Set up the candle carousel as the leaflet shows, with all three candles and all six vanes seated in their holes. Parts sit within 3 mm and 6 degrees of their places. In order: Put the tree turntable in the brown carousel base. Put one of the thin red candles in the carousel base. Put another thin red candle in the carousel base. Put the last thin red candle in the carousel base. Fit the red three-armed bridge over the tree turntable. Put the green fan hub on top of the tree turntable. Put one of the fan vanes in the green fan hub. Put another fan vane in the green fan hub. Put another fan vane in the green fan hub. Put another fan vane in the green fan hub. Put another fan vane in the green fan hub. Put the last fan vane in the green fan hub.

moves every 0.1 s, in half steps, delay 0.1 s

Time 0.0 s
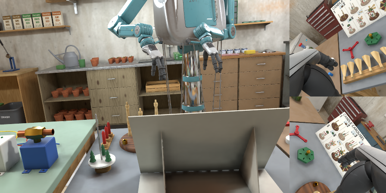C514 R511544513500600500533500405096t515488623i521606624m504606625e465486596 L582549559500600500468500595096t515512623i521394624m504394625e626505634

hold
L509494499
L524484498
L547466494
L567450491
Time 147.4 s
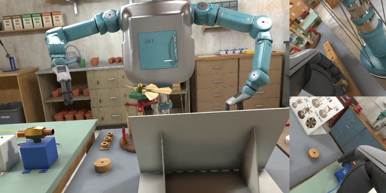C514 R417557489500600500532500405096t515488623i521606624m504606625e384494578 L601607527500600500600500495009t515466624i521442626m504442625e645502560

L500458500m500504499
L501450503i500507498
L500454500m500503499
L500466500501500503500
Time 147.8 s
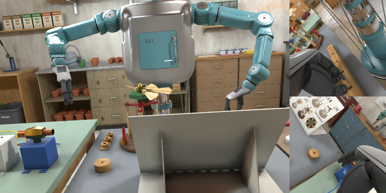C514 R417557489500600500532500405096t515488623i522606624m504606625e384494578 L601599527501600499600499495008t515466624i521443625m504442625e647497563

L499480497
hold
L500500500
hold
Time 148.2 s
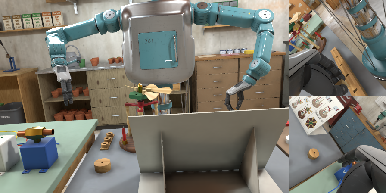C514 R417557489500600500532500405096t515488623i521606624m504606625e384494578 L601594527499600500600501495008t515466624i521443625m504442625e648495565

hold
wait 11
L498480499
L497458497500504500500
L486432491500508500500
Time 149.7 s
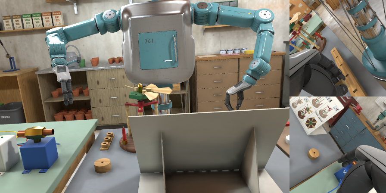C514 R417557489500600500532500405096t515488623i521606624m504606625e384494578 L601593527499600500600501495008t515466624i521443625m504442625e648494565

L474416484500510500500
L453418472498510499500
L433432462500512500500e491496467
L420446451500512500500e481504442
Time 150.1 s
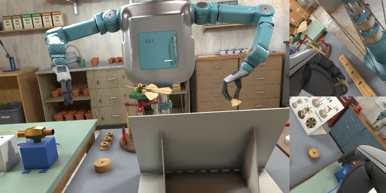C514 R417557489500600500532500405096t515488623i521606624m504606625e384494578 L595577523500600499599500488008t515466624i521443625m504442625e650489567

L414454444500510500500e473512430
L412460445500510500500
L409460447499510502500
L409462447499510502500
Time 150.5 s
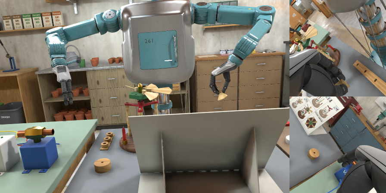C514 R417557489500600500532500405096t515488623i521606624m504606625e384494578 L578567512500600499598500480008t515466624i521443625m504442625e644491553

L409462447498510499500
L408462449498510499500
L406462454497510501500e436496427
L404462464499510502500
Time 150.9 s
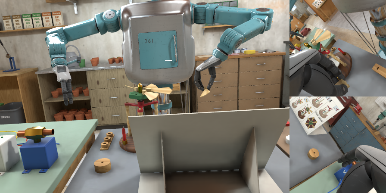C514 R417557489500600500532500405096t515488623i522606624m504606625e384494578 L558558501500600499596500473008t515466624i521443625m504442625e633493536

L401460474499510502500
L401462484500510500500
L401462491498510499500
L399462496497510501500e423484454
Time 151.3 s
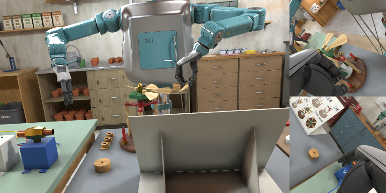C514 R417557489500600500532500405096t515488623i521606624m504606625e384494578 L538550495499600499594500466008t515466624i521443625m504442625e618492523

L398462498497510501500e419482459
L397466500499510502500e412484463
L395468501499510502500
L395466501498510499500
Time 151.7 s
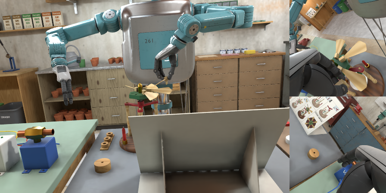C514 R417557489500600500532500405096t515488623i521606624m504606625e384494578 L516542494499600498591500459008t515466624i521443625m504442625e600489514

L397466502498510499500
L399480503497510501500
L408500502499512502500e400498499
L440538501499512502500e430516506
